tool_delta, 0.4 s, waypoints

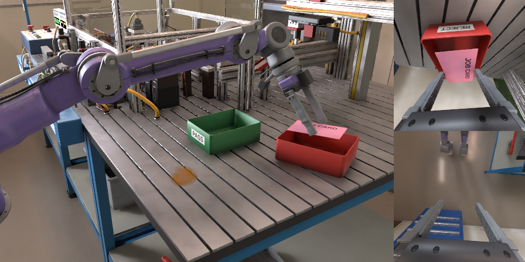R -317 140 140, 0 100 0, 86 0 51, 80. L 294 356 817, 48 81 -33, 56 0 83, 75. Camera 451, -1 41 91, 100 1 0

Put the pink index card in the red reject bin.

R500500500 L513500520499500499497
